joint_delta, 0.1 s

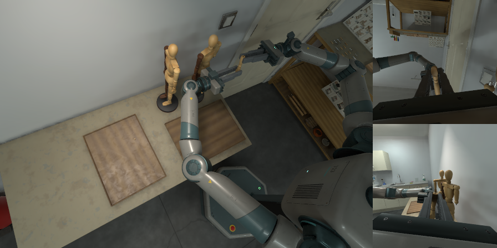R joints 61 71 -58 108 -25 28 -59, 650 -249 395, 49 87 -3, 85 -48 -21, 18. L joints 70 4 -67 57 -30 63 109, 642 -232 328, -35 -94 2, 91 -34 -23, 25. Torso joints 744. Base. Camera 530 405 1028, 14 -35 -93, -73 -66 14

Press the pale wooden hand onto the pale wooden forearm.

R501500498500499502502482 L498500501499501501498499 B500500500
